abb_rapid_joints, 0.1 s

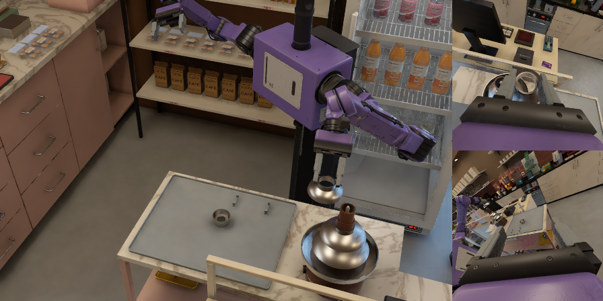R joints 143 117 79 124 114 80 -36, 379 -341 380, 59 77 -23, 70 -63 -32, 94. L joints 154 93 64 115 20 115 10, 470 539 368, 64 49 -59, 61 -79 1, 46. Torso joints 792. Camera 1274 1178 1319, -46 -61 -65, -79 61 0
T_ROB_R: MoveAbsJ [142.5,117.1,79.0,124.3,114.0,80.2,-35.6], vmax, fine, tool0;
T_ROB_R: g_MoveTo 94.0;
T_ROB_L: MoveAbsJ [154.2,93.0,64.0,115.1,20.0,115.3,10.2], vmax, fine, tool0;
T_ROB_L: g_MoveTo 45.5;
Set_torso [791.5];

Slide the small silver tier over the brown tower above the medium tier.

T_ROB_L: MoveAbsJ [154.3,98.8,65.7,113.8,14.0,117.6,4.1], vmax, fine, tool0;
T_ROB_L: g_MoveTo 35.5;
